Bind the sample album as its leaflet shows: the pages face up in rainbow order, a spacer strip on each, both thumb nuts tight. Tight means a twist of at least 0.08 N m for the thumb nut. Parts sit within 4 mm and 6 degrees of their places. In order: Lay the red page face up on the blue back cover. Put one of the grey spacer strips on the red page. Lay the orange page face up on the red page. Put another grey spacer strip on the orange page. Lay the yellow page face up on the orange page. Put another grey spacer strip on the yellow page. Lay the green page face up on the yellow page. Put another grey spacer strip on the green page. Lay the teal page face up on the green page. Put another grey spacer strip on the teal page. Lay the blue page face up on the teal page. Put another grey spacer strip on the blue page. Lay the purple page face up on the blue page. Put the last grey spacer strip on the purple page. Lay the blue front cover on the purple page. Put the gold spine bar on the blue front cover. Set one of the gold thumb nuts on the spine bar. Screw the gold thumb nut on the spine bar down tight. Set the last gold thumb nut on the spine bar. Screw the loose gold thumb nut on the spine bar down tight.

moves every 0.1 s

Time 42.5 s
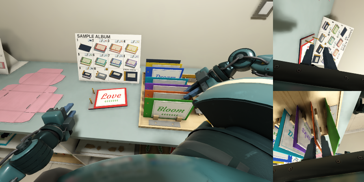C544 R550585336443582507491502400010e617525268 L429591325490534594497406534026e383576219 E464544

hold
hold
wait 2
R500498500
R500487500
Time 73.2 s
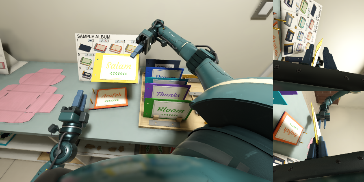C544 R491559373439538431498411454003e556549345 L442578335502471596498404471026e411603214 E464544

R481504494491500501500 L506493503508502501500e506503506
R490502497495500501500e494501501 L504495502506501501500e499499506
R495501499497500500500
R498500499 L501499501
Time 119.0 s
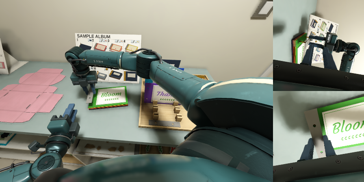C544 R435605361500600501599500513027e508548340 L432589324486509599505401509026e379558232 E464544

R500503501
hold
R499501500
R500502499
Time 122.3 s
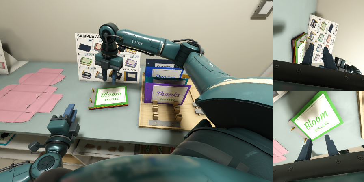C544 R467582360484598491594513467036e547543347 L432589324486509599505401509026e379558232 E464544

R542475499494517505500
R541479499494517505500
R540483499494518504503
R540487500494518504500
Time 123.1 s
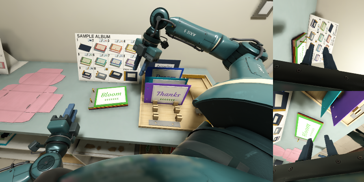C544 R501570359464593490562516423033e586539333 L432589324486509599505401509026e379558232 E464544

R543500501495517505497
R543500501495517505500
R542500501495517505500
R543501501495517505500
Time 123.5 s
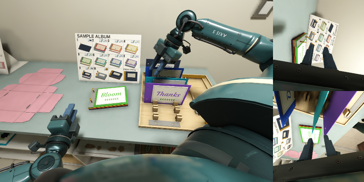C544 R519570359455589494540514409030e602534317 L432589324486509599505401509026e379558232 E464544

R543501501495517505497
R543501501495518505500
R542501500494518505500
R542501500494517505500
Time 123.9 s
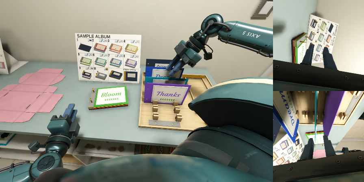C544 R537570359447585500514508401027e612527300 L432589324486509599505401509026e379558232 E464544

R541500501495516505497e511493467
R535499501496514504500e508498474
R526500501497511503500e505498481
R514501500498506501500
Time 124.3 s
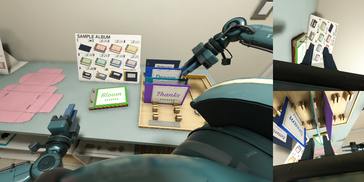C544 R552570359443582506493503400024e615525288 L432590324486509599505401509026e379559232 E464544

hold
hold
hold
R500512500500500500503
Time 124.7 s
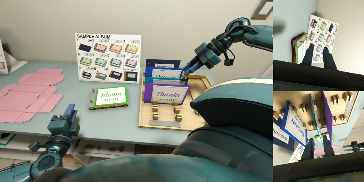C544 R553571359443582507491502400024e615525287 L432589324486509599505401509026e379559232 E464544

R500524500500500500497
R500529500
R499528500
R499521500
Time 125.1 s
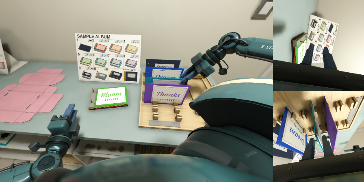C544 R553583359443582506491502400021e615525288 L432589324486509599505401509026e379559232 E464544

R499513500
R500507500
R500504500
hold
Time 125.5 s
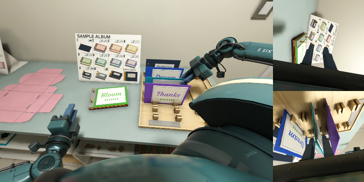C544 R553585359443582506491502400021e615525289 L432589324486509599505401509026e379559232 E464544

hold
R500500500500500500479
hold
hold
hold
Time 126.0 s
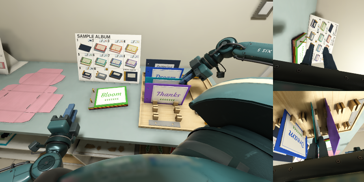C544 R553585359443582506491502400004e615525289 L432589324486509599505401509026e379559232 E464544

hold
hold
R500497500
R500486500
R500472499
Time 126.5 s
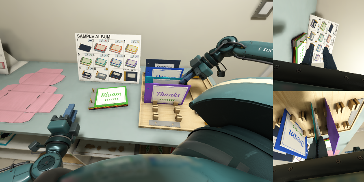C544 R553583359443582506492502400003e615525289 L432589324486509599505401510026e379559232 E464544

R500458499
R499449499e501501497
R499445500
R499445501
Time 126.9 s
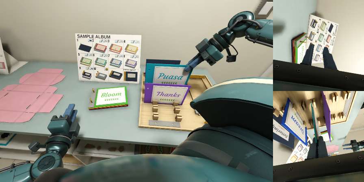C544 R553563359443582507491502400003e615525288 L432590324486509599505401509026e379559232 E464544

R500445502
R498448502499500501500
R488464503493500501500
R475483504488499501500
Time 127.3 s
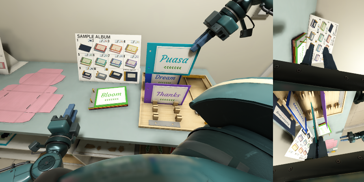C544 R551543360443582504491498400003e613524295 L432590324486509599505401509026e379559233 E464544

R466501506484499501500
R464510505482500501500
R463514505481500502500
R463514506481500502500
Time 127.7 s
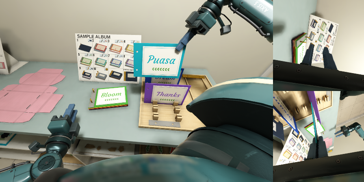C544 R536545362441579482492473404003e605530313 L432590324485509599505401510026e379559232 E464544

R463513506481500502500
R463512506482500502500 L500499500501500500500
R463512506482499502500 L503496503504502500500
R463512506482499501500 L507493507507503500500
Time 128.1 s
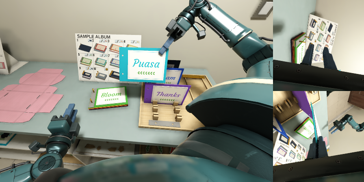C544 R523550364440571464494451413003e592539328 L432589324486508599505400508026e379559232 E464544

R463512507481500501500 L510489511511505499500
R463511507481500501500 L512486513514506499500
R463510506482500502500 L513484514516506499500
R463510506482500502500 L514484514516506498500
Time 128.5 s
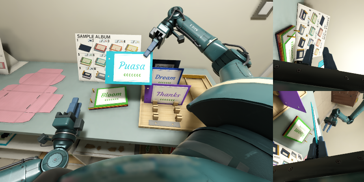C544 R505555367439555443496426433003e576547338 L437583330494488599503401488026e382562235 E464544

R464511506482500502500e463510515 L514485514515507498500
R465512506482500501500 L513486513514507499500
R469510505484500501500 L510488510512505499500
R474507505487500501500 L508491507509503499500
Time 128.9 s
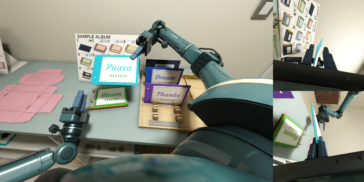C544 R491559369438538431497411454003e561551343 L442578335502468595499405468026e386566240 E464544

R482504504491500501500 L505494504506502500500
R489503502495500501500 L503497502503502500500
R495502501498500500500 L502499501502501500500
R498501501499500500500
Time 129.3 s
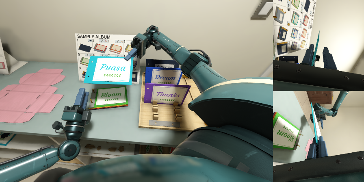C544 R485561370438531428498408462003e553552345 L444576336504462592498407462026e387567242 E464544

R499500501
hold
L500500500
hold
L500499502500500500494
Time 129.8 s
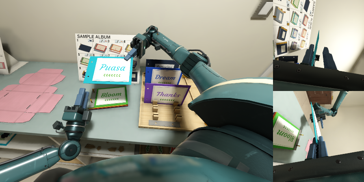C544 R485561371438531428498407462003e553552345 L444576336504462592498408462026e388567242 E464544

L501497510
R500500500499500500500 L501494519501500499488
L501492523e508495516
L502491522
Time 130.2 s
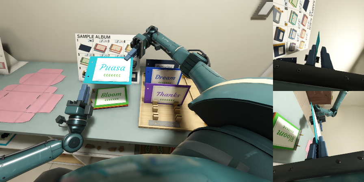C544 R485561371438530427498407463003e553552345 L444574343504461592497408461014e390566246 E464544

L502494516
R500499500 L501496510500500500500
L501498505
L500499502500500500503
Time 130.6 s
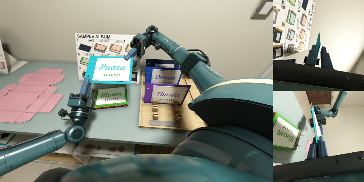C544 R485561371438530427498407463003e553552345 L445572348504461592497408461014e392564249 E464544

hold
L500500500500500500485
hold
hold
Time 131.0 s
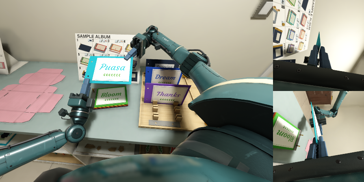C544 R485561371438530427498407463003e552552345 L445572348504461592497408461002e392564249 E464544

hold
R500500500500500500515
hold
hold
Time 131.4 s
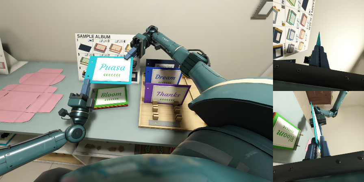C544 R485561371438530427498407463015e552552345 L445572348504461592497408461001e392564249 E464544

hold
R502500500500500500506
R513499503
R526498506501500500506
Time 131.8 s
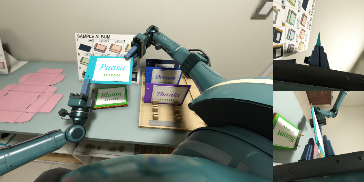C544 R487560371438530427498407463024e554552345 L445572348504461592497408461001e392564249 E464544

R538498508505501499500
R544499507509501497500 L499501500
R545501504513502495500 L498506499496498500500
R542503502516502494500 L496513499491496500500
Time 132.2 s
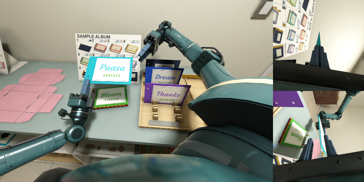C544 R504560374438541433494412452030e565549343 L445573348503463593497407463001e392565249 E464544

R541504501517502494500 L495519498487495501500
R541505501517502494500 L494523498484494501500
R542505498517501493500 L493525498483493501500
R542505495517500493500 L493525497483493501500e498494501
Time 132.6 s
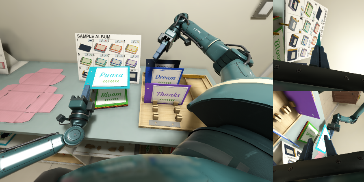C544 R521562374441562448485428432030e581545336 L442582347495484599501401484001e390565247 E464544

R543505493517499492500 L492526497483494501500
R544505492516499491500 L492527497484494501500
R545505489516498490500 L494528497488496500500
R545506485515497490500 L497527497493497500500
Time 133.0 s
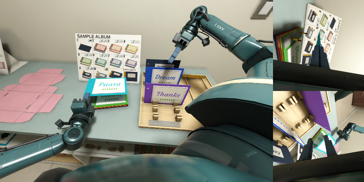C544 R540565370451579464478449417030e596538324 L439593346487506599503400506001e390563248 E464544

R545507481515496489500 L499521498496499500500
R546507478514496489500 L500513499
R546506475513495488500e525472454 L500506500
R546506472512494488500e521475451 L501504500
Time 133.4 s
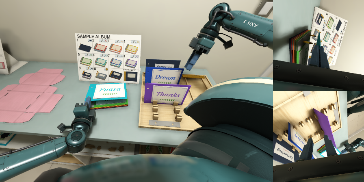C544 R559568361467592480477471407030e609525306 L439600345486509599504401510001e391566248 E464544

R543507468512493488500e518477446
R541508464511493487500e513478445
R538508460509492487500e509481444
R535510460508492487504e505485445
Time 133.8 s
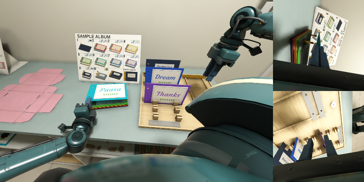C544 R577571346486599493484491402030e615516282 L439600346486509599503401510001e391566248 E464544

R532520465506493489500e502491452
R528531473505495491503e500497462
R522543484503497495500
R516548492501499498504
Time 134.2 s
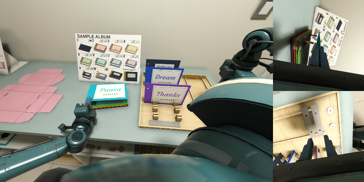C544 R589583335499600500491500400030e615514266 L439600346486509599503401510001e391566248 E464544

R511545497
R508536499
R505523500
R502513500
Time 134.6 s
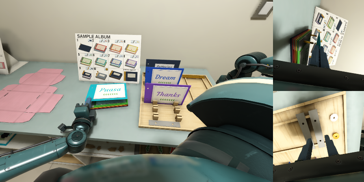C544 R592599334500600500491500400034e615516269 L439600345486509599503401510001e391566248 E464544

R500507500
hold
hold
R500500500
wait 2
L500502500501499500500
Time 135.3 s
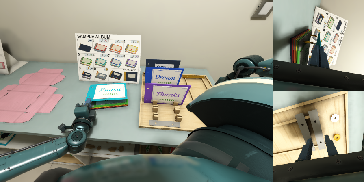C544 R592601334500600500491500400034e616516269 L439600345486509599503401510001e391566248 E464544

L500504501
L500504501
L499502500
L499502500
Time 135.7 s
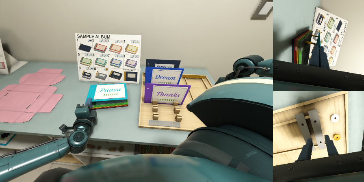C544 R592601334500600500491500400034e616516269 L439602346485509599503400509001e392567248 E464544

L499502500
L500502499
L501502499
L501502500500500499500
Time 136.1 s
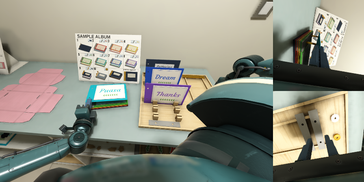C544 R592601334500600500491500400034e615516270 L439602346485508599504400509001e392568248 E464544

L501502501
L500503501
R500502500 L498504500
R500511501e501505505 L499502499
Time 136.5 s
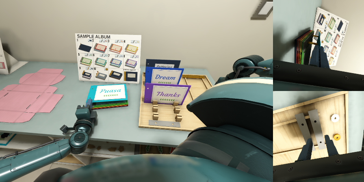C544 R592601334500600500491500400034e616516270 L439603346486509599503400509001e393568248 E464544

R500521501500499500500e502508508 L499502499
R500526502 L500502499
R500525502 L501502500
R500518501 L500502500
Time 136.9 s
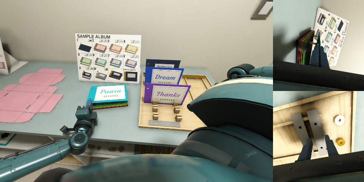C544 R592611335500600500492500400034e616519274 L439604346486509599503400509001e393569248 E464544

R500511500 L500502501
R500506500 L499502500
R500503500 L500502500
L500502500
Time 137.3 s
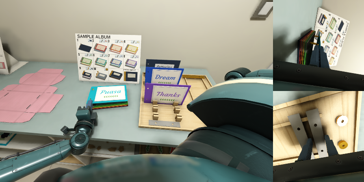C544 R592613335500600500492500400034e616519276 L439605346486508599503400509001e393569248 E464544

R500503500
hold
R500503500499500500485
hold
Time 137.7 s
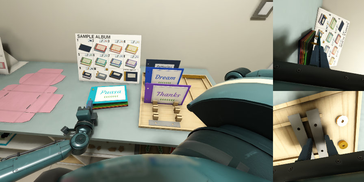C544 R592613335500600501492501400033e616519276 L439605346486509599503400509001e393569248 E464544

hold
hold
R500499499
R500488499
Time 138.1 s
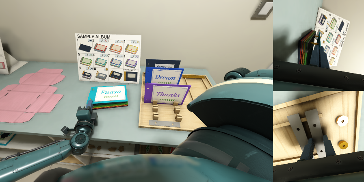C544 R592614335500600500492500400027e616519276 L439605346486509599503400509001e393569248 E464544

R500475499500500500490
R500469500e500496485
R500472500
R500483501
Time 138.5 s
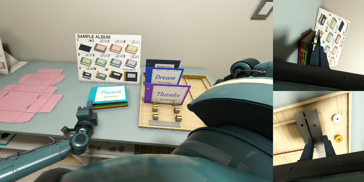C544 R592603335500600500492500400027e616518270 L439605346486509599503400509001e393569248 E464544

hold
hold
hold
R494488500500498500500 L500500500500500500514
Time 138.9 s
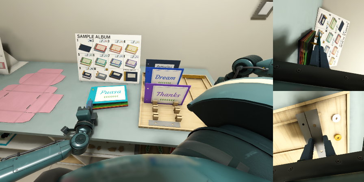C544 R592601335500600500492500400027e616517270 L439606346486509599503400509001e393569248 E464544

R487475500500496500500 L500500500500500500520
R480463500500493500500
R475458501499491500500e499497502
R467457503499488500500e500500510
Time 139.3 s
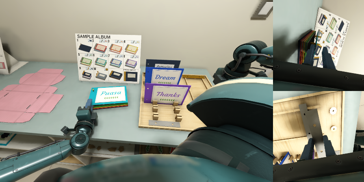C544 R585587335500600500501500400027e615515269 L439605346486509599503400509021e393569248 E464544

R461461505500486500500e500504521 L500500499
R456470507500483500500 L501499491
R452479508500482500500 L503499481
R450489509499481500500 L503497472
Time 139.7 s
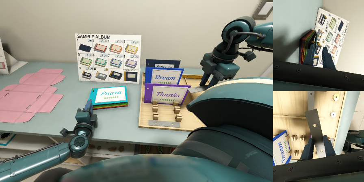C544 R567574338501600500524500403027e615517281 L439605342486509599503400509021e392570246 E464544

R449495510499481500500 L500491467501500498503
R449499510500481500500 L491478467501499495500
R449500510500481501500 L482467471501499493500
R449501509500481501500 L480466478501500493500e476477475
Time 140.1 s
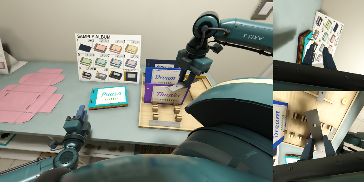C544 R546573343501600500550499413027e609525305 L436597328485509599497400508024e384566236 E464544

R448501510500481500500 L484474485501500494500
R447500510500481500500 L491485492
R447500509500481500500 L497494497501500499505
R448501509501481500500e450523541
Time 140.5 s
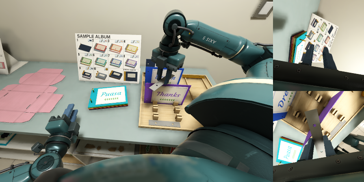C544 R526572346501600499569499428027e591541329 L432589324486509599492401508025e379561230 E464544

R448502509501481500500e450508534 L500500501500500500497
R449500509500481500500e453497528
R449500509500481500500e457490523 L500500500
R449502509500482501500e457485519
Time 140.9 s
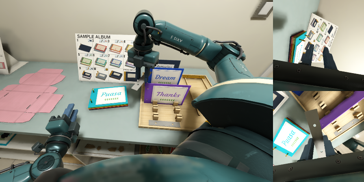C544 R502573351502600500588498453027e571542341 L432590324486509599492401508026e379561230 E464544

R448504509500482501500e456482516
R447509509500482501500e454485513
R448514508501482501500
R450520507501484501500
